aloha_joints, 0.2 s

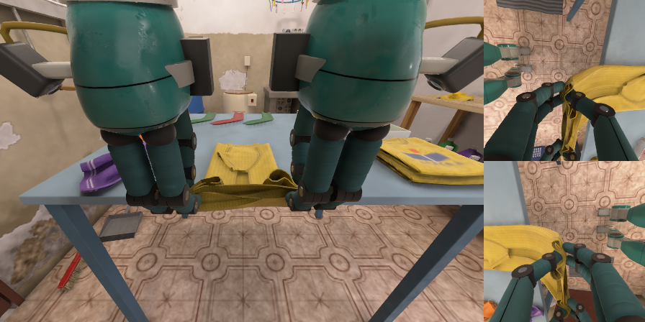R joints 108 49 -94 128 -94 71 102, 344 -65 135, 17 0 -99, -99 0 -17, 0, tips 0 -10 146, 12 5 148, -12 6 147. L joints 108 48 -94 127 -95 71 103, 344 62 133, 17 0 -99, 99 0 17, 0, tips 0 8 147, 12 -7 148, -12 -7 147. Torso joints 485. Base. Head 0 29. Camera 199 0 248, 88 0 -48, 0 -100 0
[1.877, 0.830, -1.638, 2.225, -1.659, 1.237, 1.796, 0.00, 0.000, 0.008, 0.147, 0.012, -0.007, 0.148, -0.012, -0.007, 0.147, 1.883, 0.847, -1.640, 2.230, -1.648, 1.231, 1.785, 0.00, 0.000, -0.010, 0.146, 0.012, 0.005, 0.148, -0.012, 0.006, 0.147, 0.485, 0.000, 0.000, 0.000, -0.001, 0.499]

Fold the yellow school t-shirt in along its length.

[1.889, 0.846, -1.611, 2.214, -1.566, 1.245, 1.748, 0.00, 0.000, -0.010, 0.138, 0.012, 0.008, 0.141, -0.012, 0.006, 0.141, 1.892, 0.854, -1.610, 2.214, -1.556, 1.248, 1.739, 0.00, 0.000, 0.007, 0.138, 0.012, -0.009, 0.141, -0.012, -0.007, 0.141, 0.485, 0.000, 0.000, 0.000, -0.001, 0.500]
